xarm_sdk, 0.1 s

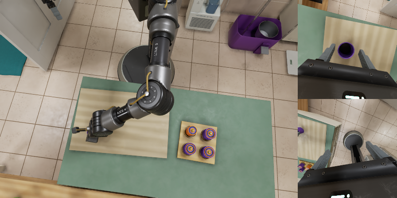R 453 60 428, 0 0 -100, 0 -100 0, 110. L 551 526 94, 33 -21 -92, -54 -84 0, 73. Camera 363 748 1101, -14 -25 -96, -91 41 3
right.set_servo_cartesian([452.6, 59.6, 427.7, 180.0, 0.0, 0.0])
right.set_gripper_position(850)
left.set_servo_cartesian([550.6, 526.5, 93.6, 179.9, -23.0, -32.8])
left.set_gripper_position(568)

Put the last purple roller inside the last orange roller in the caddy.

right.set_servo_cartesian([452.9, 59.4, 427.5, 180.0, 0.0, 0.0])
left.set_servo_cartesian([550.8, 526.7, 86.3, 179.9, -23.0, -32.7])
